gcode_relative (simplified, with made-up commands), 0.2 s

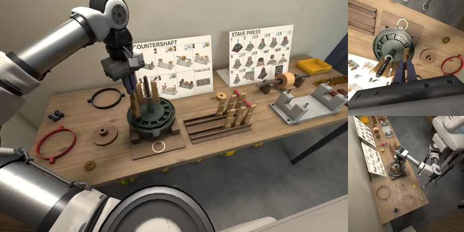R 662 14 1093, -1 0 -100, -53 85 1, 7. Base. Camera 244 -20 1417, 63 -17 -76, -26 -96 0

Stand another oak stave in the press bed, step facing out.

G91 G1 X0.4 Y2.0 Z-14.5 A0.2 B-0.1 C-1.5 S0.0
